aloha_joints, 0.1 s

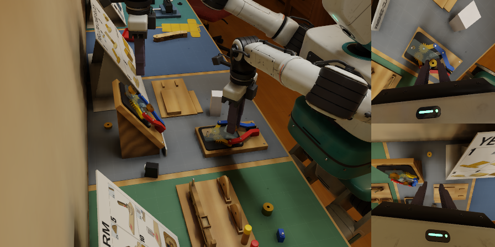R joints 117 33 -100 55 -74 107 -139, 562 -305 204, 0 0 -100, -31 -95 0, 40. L joints 115 -9 -100 88 116 -78 38, 330 -123 58, -1 0 -100, -81 -59 0, 24. Torso joints 204. Base. Camera 780 531 700, -31 -71 -64, -93 37 5
[2.010, -0.162, -1.747, 1.540, 2.028, -1.358, 0.669, 0.18, 2.051, 0.583, -1.743, 0.965, -1.296, 1.872, -2.433, 0.31, 0.204, 0.000, 0.000, 0.000]

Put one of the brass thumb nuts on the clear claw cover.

[1.991, -0.160, -1.730, 1.539, 2.007, -1.376, 0.547, 0.15, 2.051, 0.583, -1.743, 0.965, -1.296, 1.872, -2.433, 0.31, 0.204, 0.000, 0.000, 0.000]
